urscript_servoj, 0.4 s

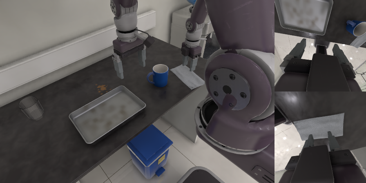R joints 7 44 41 77 0 18 -83, 445 -236 68, -1 0 -100, 97 -23 -1, 50. L joints -9 30 18 101 0 32 9, 450 129 235, 0 0 -100, 0 -100 0, 94. Torso joints 875. Camera 11 433 609, 59 -43 -68, -64 -76 -7
servoj([0.1206, 0.7762, 0.7104, 1.3482, -0.0063, 0.3129, -1.4484]) # right
rq_move(119) # right
servoj([-0.1518, 0.5150, 0.3059, 1.7549, -0.0005, 0.5655, 0.1529]) # left
rq_move(0) # left
set_torso([0.875])

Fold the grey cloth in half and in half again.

servoj([0.1214, 0.7963, 0.7088, 1.3338, -0.0011, 0.3104, -1.4540]) # right
servoj([-0.1519, 0.5155, 0.3056, 1.7543, -0.0007, 0.5664, 0.1532]) # left
